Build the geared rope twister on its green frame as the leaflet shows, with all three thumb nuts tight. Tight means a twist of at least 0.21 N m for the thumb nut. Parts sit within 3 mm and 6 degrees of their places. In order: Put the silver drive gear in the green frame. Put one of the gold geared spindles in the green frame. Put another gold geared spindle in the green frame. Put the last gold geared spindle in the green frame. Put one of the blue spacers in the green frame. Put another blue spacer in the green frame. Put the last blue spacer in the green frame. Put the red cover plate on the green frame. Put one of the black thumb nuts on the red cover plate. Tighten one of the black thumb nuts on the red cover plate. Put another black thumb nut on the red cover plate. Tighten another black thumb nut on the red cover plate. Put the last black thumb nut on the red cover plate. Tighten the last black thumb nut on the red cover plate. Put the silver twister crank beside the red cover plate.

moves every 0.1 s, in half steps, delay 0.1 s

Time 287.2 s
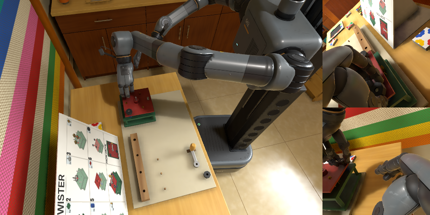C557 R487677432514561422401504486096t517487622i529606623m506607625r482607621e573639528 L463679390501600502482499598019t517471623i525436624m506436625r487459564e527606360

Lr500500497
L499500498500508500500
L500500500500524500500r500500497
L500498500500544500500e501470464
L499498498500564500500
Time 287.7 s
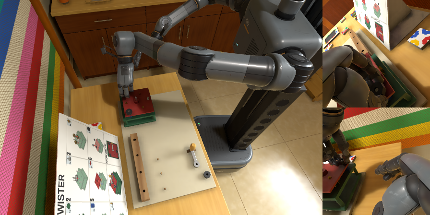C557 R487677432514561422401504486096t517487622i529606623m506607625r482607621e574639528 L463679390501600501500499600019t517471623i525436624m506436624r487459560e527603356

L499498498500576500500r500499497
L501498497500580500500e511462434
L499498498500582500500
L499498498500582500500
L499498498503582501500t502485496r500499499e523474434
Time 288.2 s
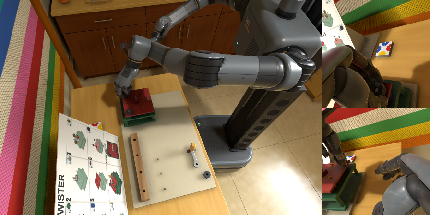C557 R487677432514561422401504486096t517487622i529606623m506607625r482607621e574638528 L464679389502600500567499574019t516471623i525436624m506436624r487458557e529595340

L499498498503582501500
L499498498500582500500
L499500498500580500500e524490440
L499500498502580499500
L499498498502582499500
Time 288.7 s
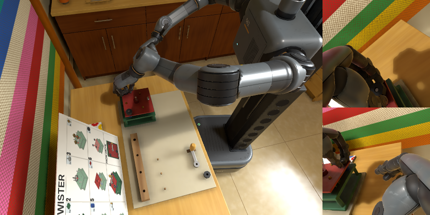C557 R487677432514561422401504486096t517487622i529606623m506607625r482607621e573638528 L463679387502600499600498507019t517471623i525436624m506436624r486457556e536591324

L499498498503582501500e523490465
L499500498503582501500
L499500498500574500500
L499500498500558500500
L497500499500544500500
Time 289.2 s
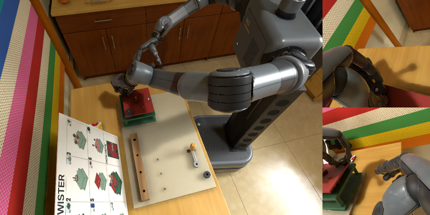C557 R487677432514561422401504486096t517487622i529606623m506607625r482607621e574638528 L462679387501600498581498442019t517471623i525435625m506436624r486457556e539586321

L497498499500540500500e495500508
L497500499500544500500e498548473
L498500501500550500500e499588456
L497498499500556500500e498598466
L499498498500564500500
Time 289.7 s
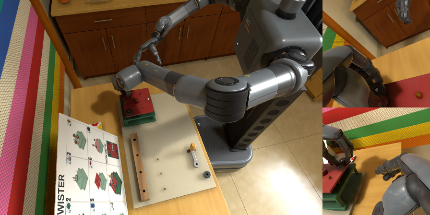C557 R487677432514561422401504486096t517487622i529606623m506607625r482607621e574639528 L461679387500600498549498413019t518471623i525436625m506437624r486457556e538599316

L499498498500574500500
L497498499500580500500
L497498499501582497500
L500498500501582497500e460532588
L498498501500582500500t499485496i499508498
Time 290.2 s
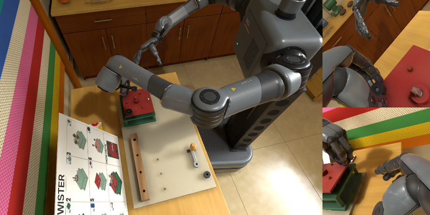C557 R487677432514561422401504486096t517487622i529606623m506607625r482607621e574639528 L461679388499600499479499402019t518471623i525435625m506436624r486457556e531613329

L500498500498572501500
L500498500497556499500
L500498500499534498500
hold
hold
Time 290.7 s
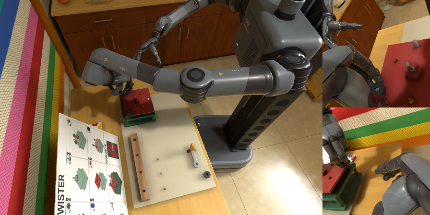C557 R487677432514561422401504486096t517487622i529606623m506607625r482607621e573639528 L460679389499600500440499420019t517471624i525435625m506436624r486457556e527616348

L500498500497500499500t500486496m500506498
Lt500493498i500504499m500503499
L501500502t501500500i500499500m500501500
Lt500501500m500499500
L500500500t500501500i500498500m500498500
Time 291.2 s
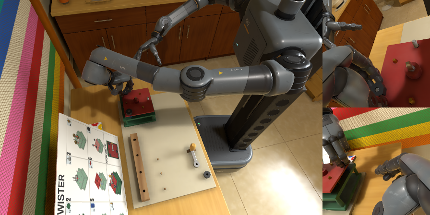C557 R487677432514561422401504486096t517487622i529606623m506607625r482607621e573639528 L460679389499600500440499420022t517473624i525434625m506436625r486457556e527616348

Lt500502500i500498500m500497500
Lt500503500i500497500m500496500
Lt499505500i501495500m500495500r500501504
Lm500496500r500502506
Lr500503507
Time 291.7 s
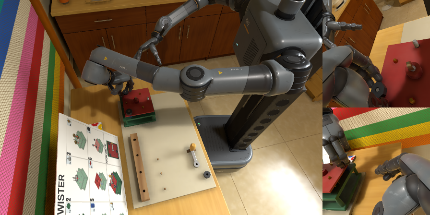C557 R487677432514561422401504486096t517487622i529606623m506607625r482607621e574639528 L460679389499600499440499420032t517477624i526429625m506430625r487459559e527616349

Lt500501500r500501506
Lr500500504
Lr500499503
hold
Lr500500501
L499500498500480500500e505486462
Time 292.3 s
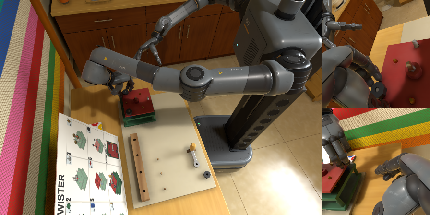C557 R487677432514561422401504486096t517487622i529606623m506607625r482607621e573639528 L460679389499600499440499420034t517478624i526428625m506429625r487459566e527616349

L499500498500446500500
L501500497500424500500
L502498496501408502500e537466381
L503498498501400502500
L504498502503406501500e539442426
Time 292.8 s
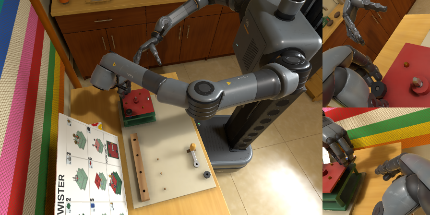C557 R487677432514561422401504486096t517487622i529606623m506607625r482607621e573638528 L460679387499600497497497400034t517478624i526428625m506429625r487460567e534608322

L502500503503414501500
L501500502501424502500e520424487
L503500501503442501500
L500498500503454501500
L499498498501458502500
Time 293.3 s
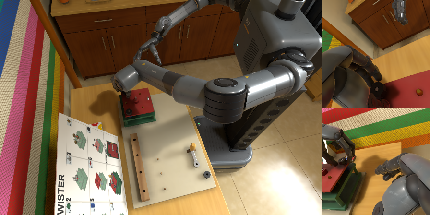C557 R487677432514561422401504486096t517487622i529606623m506607625r482607621e573639528 L461679387501600498561498421034t517478624i526428625m506429625r487460567e538591319

L500500500500458500500e501448528
L504500502500456500500e502486503
L503502501500446500500
L499502498501436502500
L497498499501428502500
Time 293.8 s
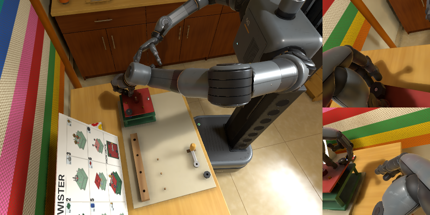C557 R487677432514561422401504486096t517487622i529606623m506607625r482607621e574639528 L462679387502600498589497455034t517478624i526428625m506429625r487460567e539589319

L498498501501414502500e484518519
L499500503501400502500
L498498504500394500500e467508565
L498500501499394498500
L501500502497394499500e467514587
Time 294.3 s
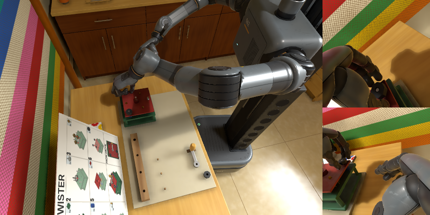C557 R487677432514561422401504486096t517487622i529606623m506607625r482607621e573639528 L463678388502600501592498539034t517479624i526428625m506429625r487460567e532593331

L503500501497392499500
L501498502497394499500
L503502501499394498500e482540589
L503502501499394498500
L502500503499404498500
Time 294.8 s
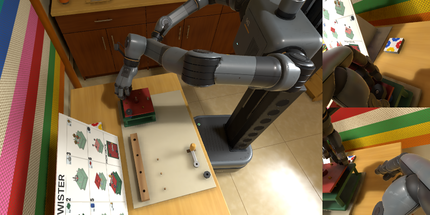C557 R487677432514561422401504486096t517487622i529606623m506607625r482607621e573639528 L463679389500600501518499598034t517479624i526428625m506429625r487460567e527602354

L505500504501442497500
L504500502502480499500
L502500499
Lt500496500i500504500m500503500
Lt500494500i499506500m500505500
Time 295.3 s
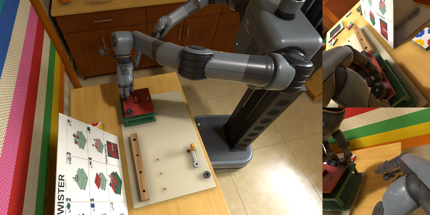C557 R487677432514561422401504486096t517487622i529606623m506607625r482607621e573639528 L463679390501600502482498598034t517478624i526428625m506429625r487460567e527606360

Lm500505500
Lt500495500i499506500m500505500
Lt500501500i499506500m500505500
Lt500501500i499506500m500505500
Lt500495499i500503499m500501499
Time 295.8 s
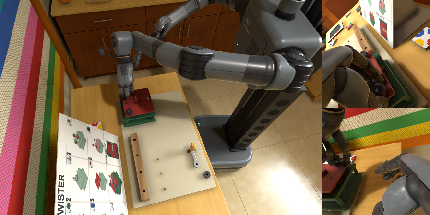C557 R487677432514561422401504486096t517487622i529606623m506607625r482607621e573639528 L463679389501600502482498598022t517474624i525436625m506436625r487460567e527606360

Lt501487497i500504498m500502498r500500498
Lt502481495i500506497m500505497r500500497
Lt502482495i499507497
Li499509498m500507498r500500497
Lr500500497
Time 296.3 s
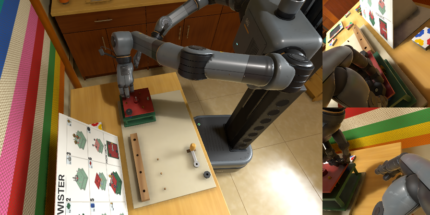C557 R487677432514561422401504486096t517487622i529606623m506607625r482607621e574639528 L463679390501600502482498598019t517472623i525436624m506436624r487460564e527606360

L502498499500504500500
L500498500500518500500r500500497
L500498500500536500500e500474474
L499498498500558500500
L499498498500574500500t501489497i500506498m500504498r500499497
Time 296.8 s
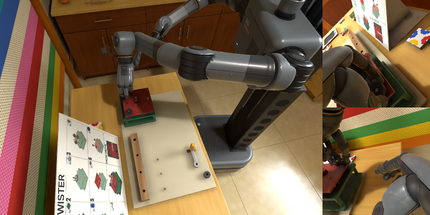C557 R487677432514561422401504486096t517487622i529606623m506607625r482607621e574638528 L463679389501600502502498600019t517472623i525436625m506436625r487460560e527602354

L499500498501580502500t501488497m500505498
L499500498501582502500t501486497i499507498e514464435
L502498499500582500500t501484496m500506498r500499499
L499498498500580500500i499508497
L499500498500580500500e523480434
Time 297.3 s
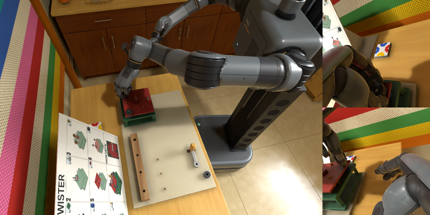C557 R487677432514561422401504486096t517487622i529606623m506607625r482607621e574639528 L464679388502600500570499572019t517472624i525436625m506436625r487458557e530594337

L501500497502582499500r500499500
L499500498502582499500e527488437
L499500498501582502500
L499498498501580502500
L499498498502580499500e523490462
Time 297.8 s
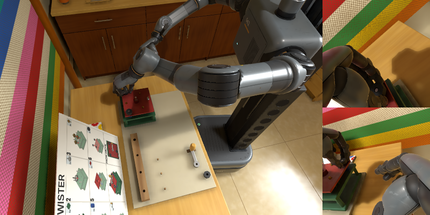C557 R487677432514561422401504486096t517487622i529606623m506607625r482607621e574639528 L463679388501600499600499504019t517472624i525436624m506436624r486457557e537591322

L499500498502582499500
L499500498502578499500e510472501
L499500498500564500500
L498498497501550502500e498474523
L496498498500542500500e497504502
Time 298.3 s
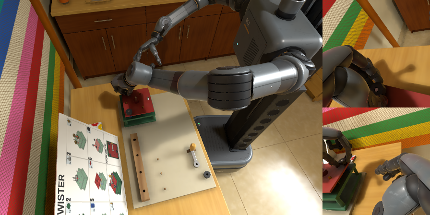C557 R487677432514561422401504486096t517487622i529606623m506607625r482607621e573639528 L462679387501600498580498440019t517471624i525436624m506436625r486457557e539585322

L497500499500544500500e497546476
L497500499500550500500e498582459
L497498499500556500500e498598466
L496498498500564500500
L497498499500574500500
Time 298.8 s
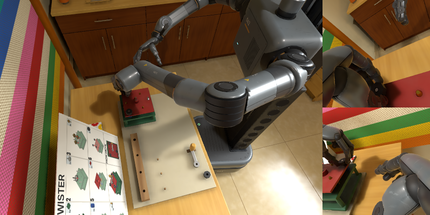C557 R487677432514561422401504486096t517487622i529606623m506607625r482607621e573639528 L461679387500600498545498411019t517471624i525436624m506437624r486457557e537603316

L497498499500580500500
L499498498502582499500
L499498498501582497500
L497498499499582498500
L498498501497572499500e470510608
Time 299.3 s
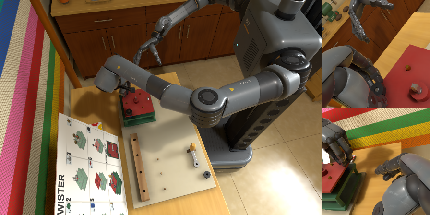C557 R487677432514561422401504486096t517487622i529606623m506607625r482607621e573639528 L461679388499600500473499404019t517471624i525436624m506436625r486457557e529616333

L500498500498556501500
L500498500500536500500
L500498500499516498500
hold
hold
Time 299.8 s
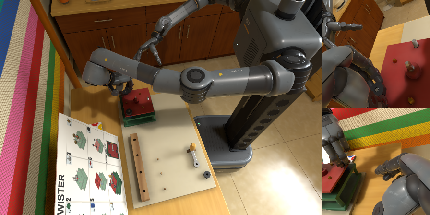C557 R487677432514561422401504486096t517487622i529606623m506607625r482607621e573639528 L461679389498600500440499420019t517471624i525436624m506436625r486457557e527617348

Lt500488497i500507499m500505498
Lt500496499i500502499m500502499
Lt500501500i500499500m500499500
Lt500501500m500499500
Lt500502500i500498500m500498500
Lt500502500i500498500m500498500
Lt500505500i501494500m500494500r500501502
Lr500501505
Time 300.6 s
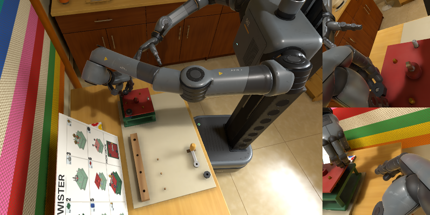C557 R487677432514561422401504486096t517487622i529606623m506607625r482607621e574639528 L460678389499600500440499420027t517475624i525432625m506432625r486457557e527616348

Li500497500r500503507
Lt499501500r500502507
hold
Lr500500503
L500500500500494500500
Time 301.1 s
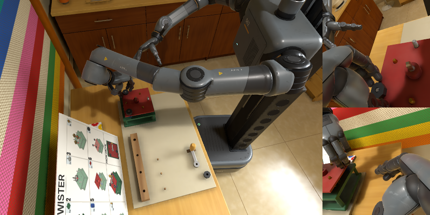C557 R487677432514561422401504486096t517487622i529606623m506607625r482607621e574639528 L460679389499600500440499420033t517478624i526429625m506428625r487460566e527616348

L497500499498466501500e508486441
L499500498498436501500
L502500496500416500500e531474379
L502500496503404501500
L502498499503402501500e542452408
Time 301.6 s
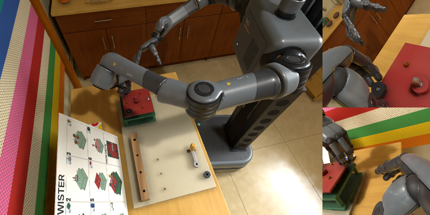C557 R487677432514561422401504486096t517487622i529606623m506607625r482607621e573639528 L460679387499600497495497400033t516478624i526429625m506428625r487460566e532611325

L503498501503410501500
L501500502501418502500e527430467
L501500502501430502500
L500498500501444502500
L500498500501452502500e506438517
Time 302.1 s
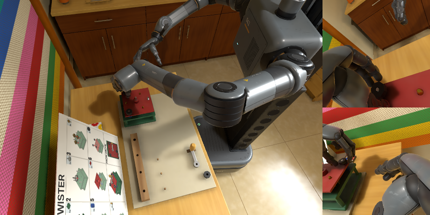C557 R487677432514561422401504486096t517487622i529606623m506607625r482607621e574639528 L461679387501600498561498421033t516478624i526429625m506428625r487460566e538594317

L500500500501456502500e503438528
L503500501502454499500
L503500501502446499500
L500500500500436500500
L497498499501430502500e494524494
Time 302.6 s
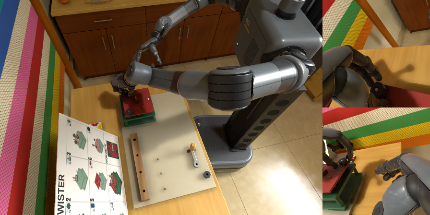C557 R487677432514561422401504486096t517487622i529606623m506607625r482607621e574639528 L463679387502600498591497458033t516478624i526429625m506428625r487460566e539589319

L497498499501416502500
L499500503501402502500e476512541
L499500503498396501500
L499498503498394501500e466508575
L501500502500394500500
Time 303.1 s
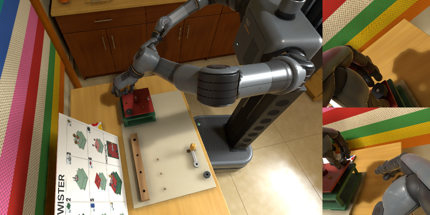C557 R487677432514561422401504486096t517487622i529606623m506607625r482607621e573639528 L463679388501600501590499544033t516478624i526429625m506428625r487460566e533592330

L501500502499394498500e469522587
L503502501499394498500
L501500502499394498500
L501502502499392498500e487546593
L502500503499398498500
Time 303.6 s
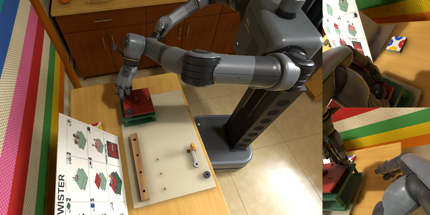C557 R487677432514561422401504486096t517487622i529606623m506607625r482607621e574638528 L463678389500600502512498599033t516478624i526429625m506428625r487460566e527601353

L505502504499434498500
L504502502501474497500
hold
Lt500497500i500503500m500503500
Lt500494500i499505500m500506500
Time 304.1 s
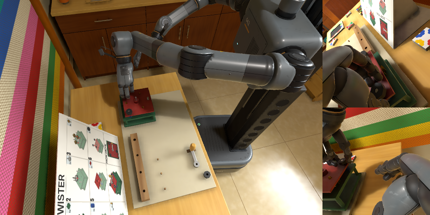C557 R487677432514561422401504486096t517487622i529606623m506607625r482607621e574638528 L463679390501600502482499598032t516478624i526429625m506429625r487460566e527606360

Li499505500
Lt500495500i499506500m500506500
Lt500498500i499506500m500506500
Li500501500m500501500
Lt501493498i500503499m500503498
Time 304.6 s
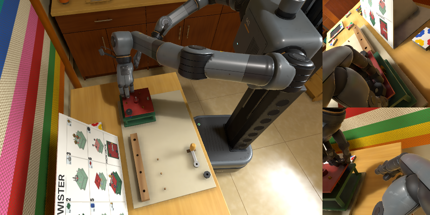C557 R487677432514561422401504486096t517487622i529606623m506607625r482607621e574638528 L463679390501600502482499598022t516474624i525436625m506436626r487460566e527606360

Lt502486496i500505498m500505497r500500497
Lt502482495i499508498m500507497
Lt502484495r500500497
Li499508497m500508497r500500497
Lr500500497
Lt501484496r500500497
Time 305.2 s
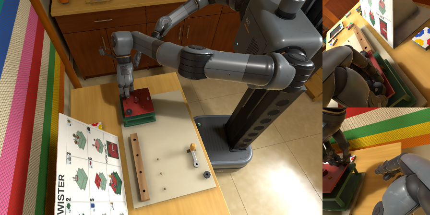C557 R487677432514561422401504486096t517487622i529606623m506607625r482607621e574638528 L463679390501600502482499598019t517471623i525436625m506436625r487460562e527606361

L502498499
L502498499500502500500r500499497
L500498500500516500500
L499498498500534500500
L501498497501554502500r500499498
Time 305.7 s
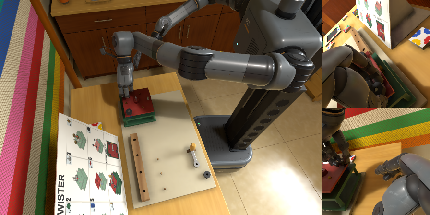C557 R487677432514561422401504486096t517487622i529606623m506607625r482607621e574638528 L463679390501600501495499600019t516471624i525436624m506436625r487459558e527605357

L501498497501570502500e505458443
L501498497500578500500
L501498497500582500500
L499498498500582500500
L499498498500582500500e519472436
